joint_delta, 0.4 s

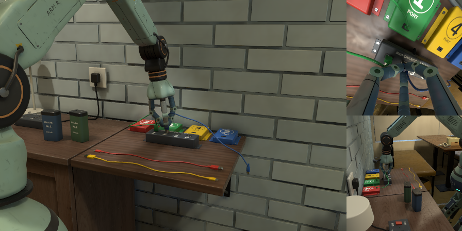R joints 13 34 88 -9 46 92, 529 -163 868, 2 -16 -99, -15 -98 15, 4, tips 0 -9 146, 9 4 146, -10 5 146. Torso joints 229. Base. Camera -418 -411 1159, 94 22 -26, 23 -97 1

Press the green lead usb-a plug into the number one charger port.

R500500501499499501496t500505497i491496495m508497496
